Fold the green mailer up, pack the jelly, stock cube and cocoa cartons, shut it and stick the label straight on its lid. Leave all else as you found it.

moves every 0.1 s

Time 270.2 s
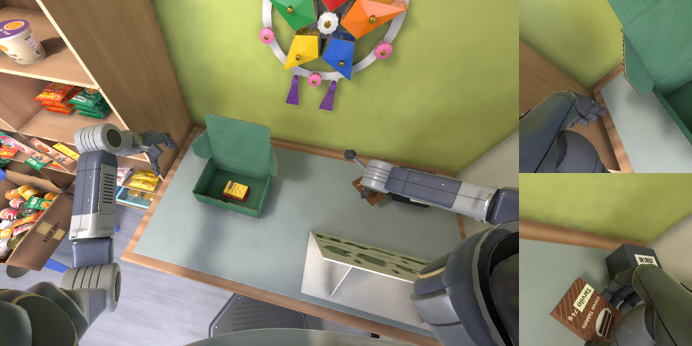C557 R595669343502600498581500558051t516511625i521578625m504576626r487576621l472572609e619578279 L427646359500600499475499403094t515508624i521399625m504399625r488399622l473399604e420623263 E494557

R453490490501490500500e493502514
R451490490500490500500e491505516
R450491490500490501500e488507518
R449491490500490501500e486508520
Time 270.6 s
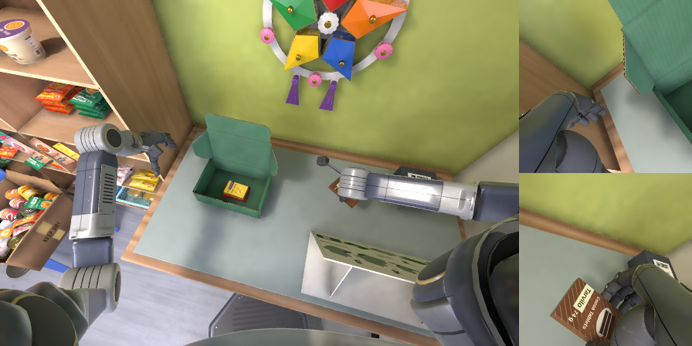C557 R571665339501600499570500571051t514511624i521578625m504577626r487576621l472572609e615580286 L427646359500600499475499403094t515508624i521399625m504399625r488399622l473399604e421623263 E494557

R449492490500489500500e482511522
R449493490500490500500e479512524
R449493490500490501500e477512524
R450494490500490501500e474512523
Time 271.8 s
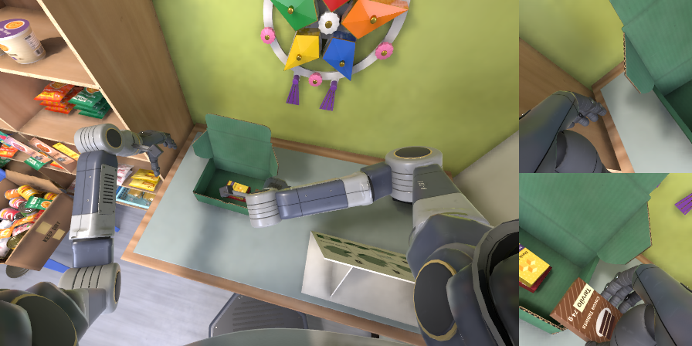C557 R508660328500600500531500595051t515512624i521578625m504577626r488576622l472572609e577594312 L427646359500600499475499403094t515508624i521399625m504399625r488399622l473399604e421623263 E494557

R477499504500497500500e480502506
R477499513e479500507
R472500522e474498508
R466501528e469497508
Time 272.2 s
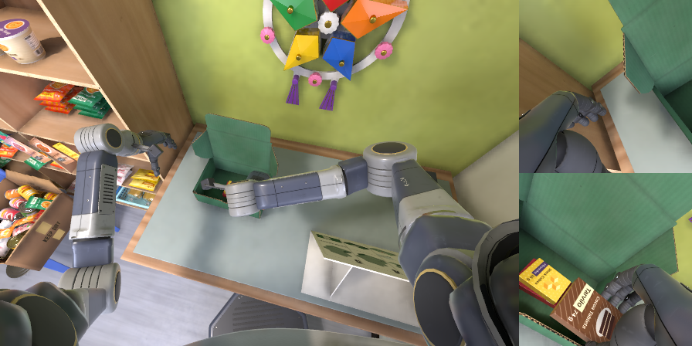C557 R496660335501600500530500595051t515512624i521578625m504577626r488576622l472572609e566595315 L427646359500600499475499403094t515508624i521399625m504399625r488399622l473399604e421623263 E494557

R466502530e468496507
R470505528e471496505
R478513525
R485521521501500501500
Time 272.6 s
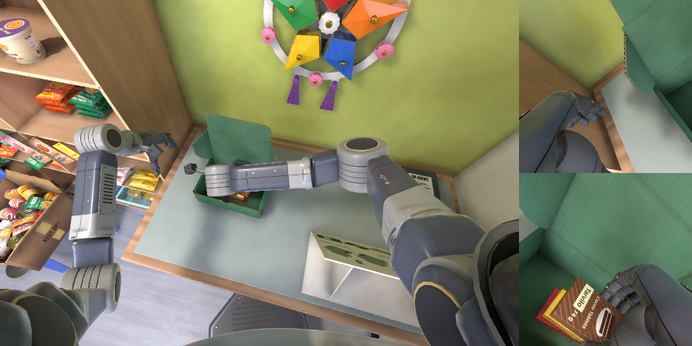C557 R484664347501600499530500595051t515512624i521578625m504577626r488576622l472572609e553594317 L427646359500600499475499403094t515508624i521399625m504399625r488399622l473399604e421623263 E494557

R492525514
R497525507
R500522502e493506496
R501517499
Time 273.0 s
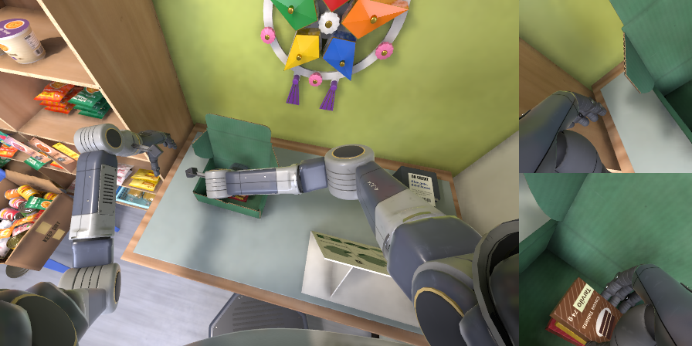C557 R482675351500600500530500595051t515512624i521578625m504577626r488576622l472572609e548597315 L427646359500600499475499403094t515508624i521399625m504399625r488399622l473399604e421623263 E494557

R501509499
Rt501518498i500493499m500492498
Rt500506500i500498500m500497500r500499500
Rt500499500i500501500m500501500r500501500l500501500
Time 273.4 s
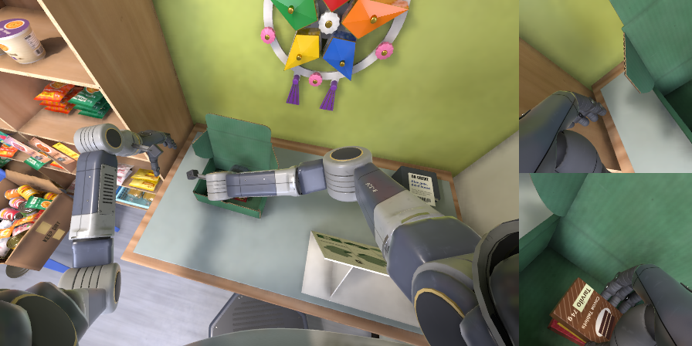C557 R482676351500600500530500595052t515510625i521578626m504577626r488576622l472572609e547598314 L427646359500600499475499403094t515508624i521399625m504399625r488399622l473399604e421623263 E494557

Rt499498500i500502500m500502500r500503500l500503500
Ri500502500m500502500
hold
Rt500496500i500505500m500507500r500507500l500506500
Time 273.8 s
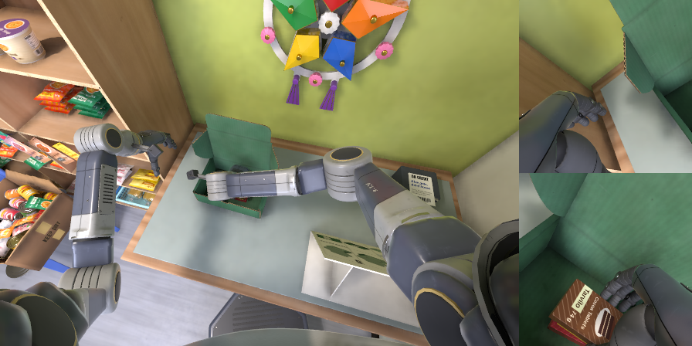C557 R482676351500600500530500595056t515509625i521580626m504579626r488579622l472576609e547598314 L427646359500600499475499403094t515508624i521399625m504399625r488399622l473399604e421623263 E494557

Rt500494500i500508500m500510500r500510500l500515500
Rt500497500m500508499
R501500499m500503499
Rt500498500i500504500m500504500r500504500l501504499
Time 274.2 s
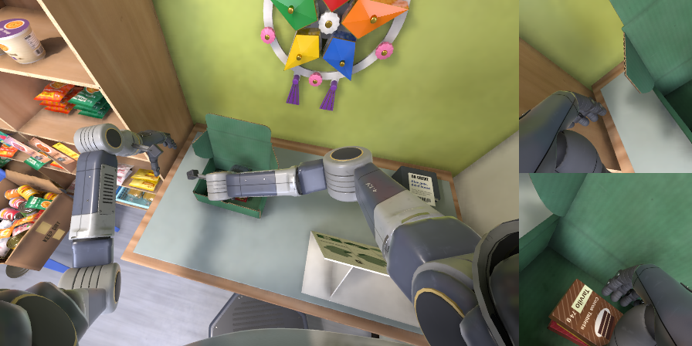C557 R482677351500600500530500595069t515505625i521588626m504588625r488588622l472590609e547598314 L427646359500600499475499403094t515508624i521399625m504399625r488399622l473399604e421623263 E494557

Rm500503500
hold
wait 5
R502499499
R503499499
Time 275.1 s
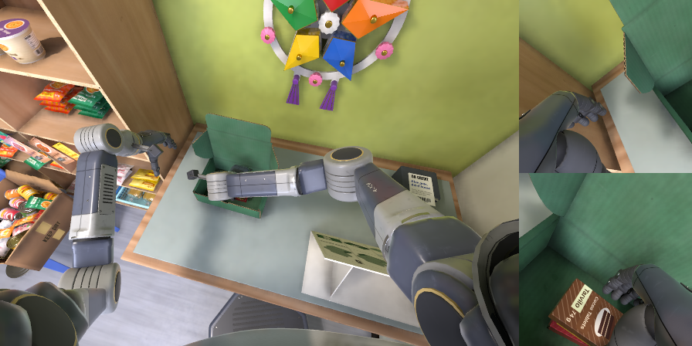C557 R482677351500600500530500595074t515502625i521591626m504591625r488591622l473591608e547598314 L427646359500600499475499403094t515508624i521399625m504399625r488399622l473399604e421623263 E494557

hold
hold
hold
Re497495503
Re494486508
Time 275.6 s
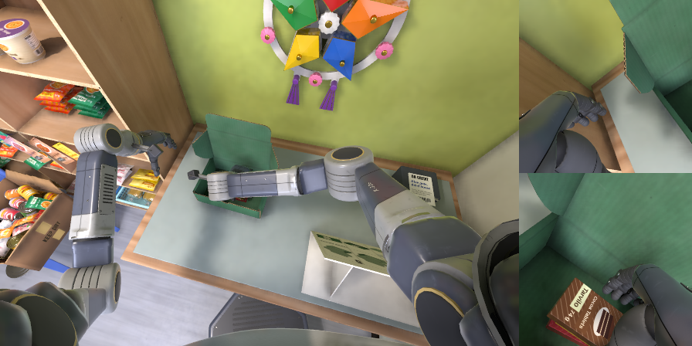C557 R483677351500600500530500595074t515502625i521591626m504591625r488591622l473591608e547597314 L427646359500600499475499403094t515508624i521399625m504399625r488399622l473399604e421623263 E494557

R500499499e491479511
Re489477511
Re489479509
Re491484506
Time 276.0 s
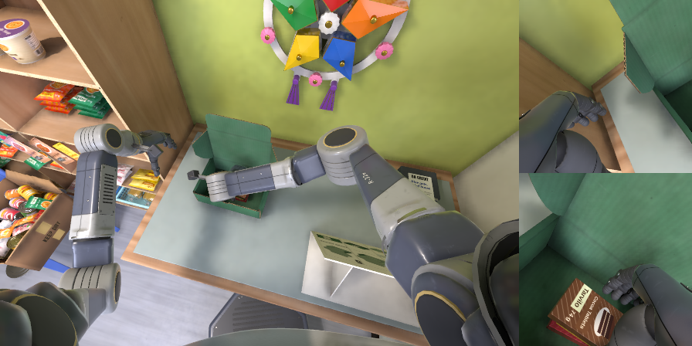C557 R482677351500600500530500595074t515502625i521591626m504591625r488591622l473591608e543588319 L427646359500600499475499403094t515508624i521399625m504399625r488399622l473399604e421623263 E494557

hold
hold
R501490499 L503497500500502500500i500501500l500499500
R502480499e504487506 L504495502500503499500r500501500
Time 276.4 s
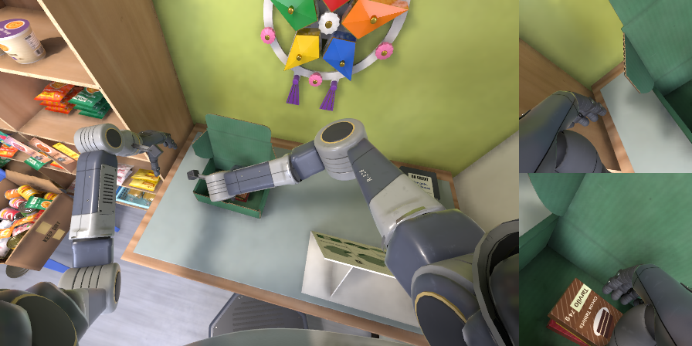C557 R482675350500600500530500595074t515502625i521591626m504591625r488591622l473591608e543585320 L427645359500600499474499403094t515508624i521399625m504399625r488399622l472399604e421623263 E494557

R502471499 L505495504500504499500t500495501i500503501m500501500l500501501
R504467496 L505495504499504499500t500497500i500503500m500503500r500503500l500502501
R514471486 L506495504499504498500t500498500i500502500m500501500l500502501
R526480475e526487505 L507495506500504498500t500492501i500505500m500503500r500504500l500504502
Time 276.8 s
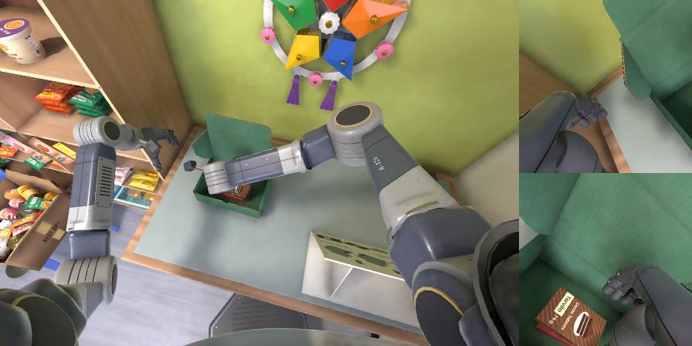C557 R485662348500600500530500595074t515502625i521591626m504591625r488591622l473591608e549578323 L429644361503600498468499405087t515504625i521403626m504400625r488401622l472401605e419621266 E494557

R534488467e530490503 L509495506500505499500t500499500i500501500m501500500l500502501
R538492464e531496500 L509495506500505499500t500495500i500502500m500502500r500504500l500504502
R536496466e529498499 L510495509499505498500t500502499i500501500m500503500l500502501
R532498470e524498498 L512495512499506498500t500496499i500507500m500509500r500505500l500504502
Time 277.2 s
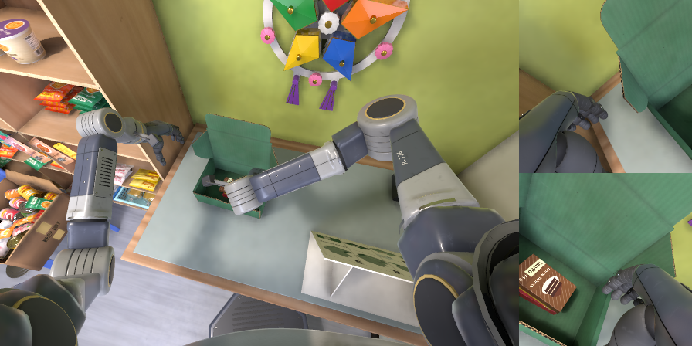C557 R500658334500600501530500595074t515502625i521591626m504591625r488591622l473591608e561575324 L433642365505600497461499408080t515499625i521406626m504403625r488406622l472405607e417618271 E494557

R523497478 L513495512500507498500t500498500i500503500m500510500r500505500l500504502
R514494487500499500500 L513495512500507498500t500494500i500506500r500505500
R508483497500497502500 L513496512499506498500t500496500i500503500m500505500r499505500l500504501
R506470504500496504500t500503500i500497500m500497500r500498500l500499500e522477500 L513497512499506498500t500494500i500506500m500505500r499505500l500505500
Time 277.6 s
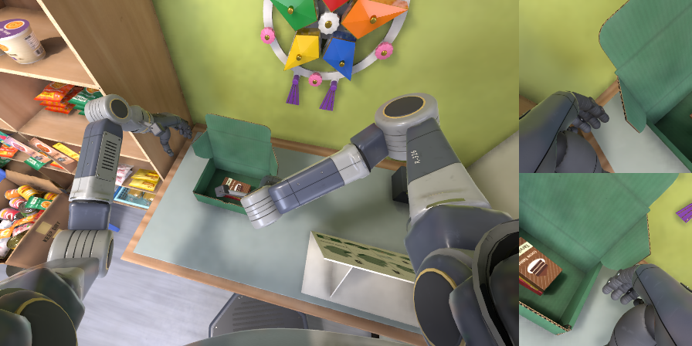C557 R507654328498600501528500596074t515502625i521591626m504591625r488591622l473591608e569573323 L438640371507600495452499412067t515495625i521412626m504413625r488412622l473411609e417613279 E494557

R507460511500495506500i500499500m500499500e530469497 L513497512500507498500t500491500i500508500m500505500r500505500l500503500
R509455516500493508500t501509500i500496500m500497500r500495500l499497500e540465491 L513497511500507498500t500490500i500509500m500505500r500505500l499504499
R512454521500491509500t500504500i500496500m500495500r500495500l499499500e548462484 L510497509500505498500t500498500i500503500m500505500r500505500l499503498
R515458527500490510500t500506500i500492500m500491500r500495500l499500499e552465475 L508499506500504498500t500498500i500505500m500505500r500505500l499504498
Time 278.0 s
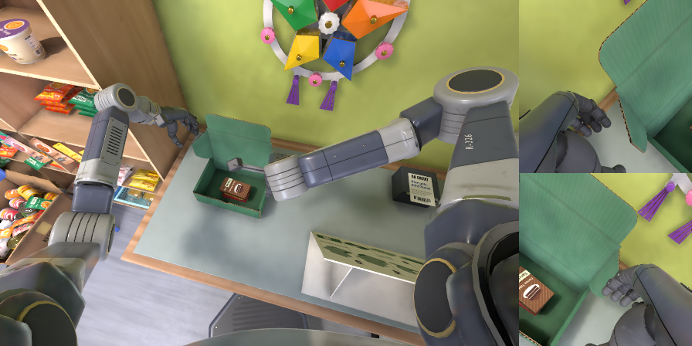C557 R510636335487599500517502598063t515509625i521587626m504587625r488587622l473584610e585558319 L444639376510599493443500418051t515486625i521421626m504419625r487419622l473420610e418609285 E494557

R519469534501489512500i500496500m500495500r500495500l499501499e552475467 L507499505500504498500t500497500m500505500r500505500
R521483539501488514500t500507500i500493500m500495500r500492500l499498498e550486463 L506499505500504499500m500504500r500504500l500502500
R521505539501487515500t500503500m500495500r500495500l499496498e536502469 L506500505500504499500t500499500i500502500m500501500
R518525534501488514500t500503500i500495500m500495500r500495500l499496498 L506502505500504499500t500494499i500505499m500502500r500502500
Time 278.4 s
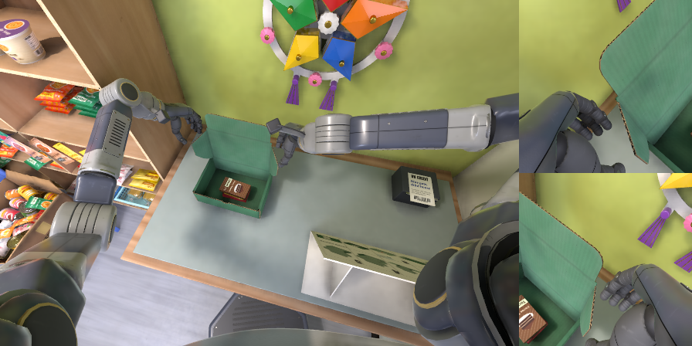C557 R518629352468595496498503600050t515514625i521579626m504579626r488579622l473580610e605551305 L446640379511599492438501421044t515483625i521425626m504424625r487424622l472422609e419606289 E494557

R513534523501491511500t500503500i500496500m500495500r500496500l500498499 L505502505500505498500t500498500i500501500m500501500
R505532512501494507500t500501500i500498500m500499500r500498500 L506502503499504498500t500498500i500501500
R492520505501498504500t500509499i500495499m500498499 L511500497497502496500t500501500i500499500
R480507503t500502500i500500499m500500499 L517500491494499494500t500502500i500498500m500499500r500499500l500499500
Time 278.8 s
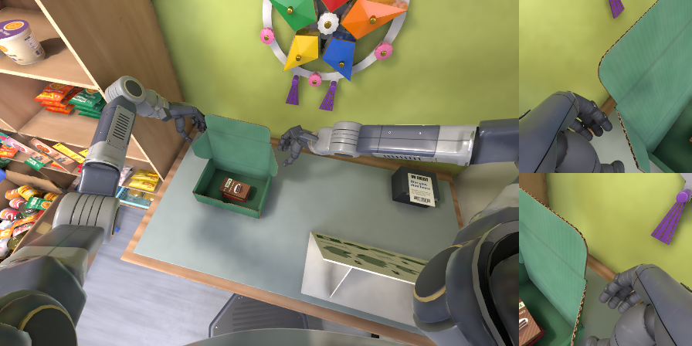C557 R519641358458590494488501599042t515518625i521575625m504576625r488576622l473578609e607561302 L450641380515598489434501425040t515481625i521427626m504425625r487425622l473423609e420604291 E494557

R475501502500502500500i500501500m500501500 L520500488492498493500i500497500m500498500r500498500
R475500501500503499500t500497500r500501500l500501500e483512515 L519500488492498492500
R479502498501502498500t500498500i500502501 L515502489495499494500l500499500
R485504494502501497500i500501500 L509504488498500496500t501500500
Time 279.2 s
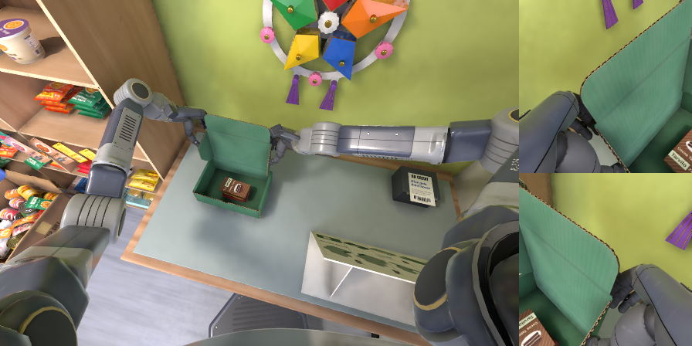C557 R510641360459591495491501600044t514517624i521576626m504576625r488577622l473578609e602566307 L458641375525595479436500423045t514483625i521424626m504423625r487423622l472422609e423606291 E494557

R490507487503500497500t501500500 L502507485501500497500
R493510482505500498500t502500500l500501500 L496510482504500498500i500499500
R494513480506500499500 L493513479505500497500
R494515479507500500500t502498500i500501500m500502500r500502500l500502500 L493515478504499495500t501501500i500498500m500499500r500498500l500498500
